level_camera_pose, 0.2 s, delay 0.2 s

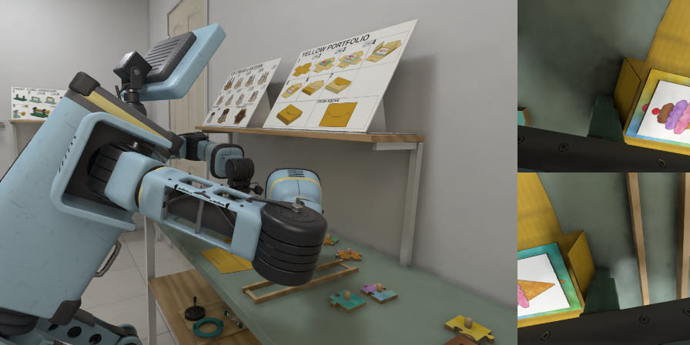R 73 343 741, -1 100 1, 53 2 -85, 0. L -53 343 941, 0 100 -1, 53 -1 -85, 0. Base. Camera 355, 0 15 99, 100 -3 0
R518586435499600501553502415000 L487586485500600499553499415000 B500500500

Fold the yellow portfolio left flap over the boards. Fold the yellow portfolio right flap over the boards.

R518586436500600500553500415000 L487586484500600500553500415000
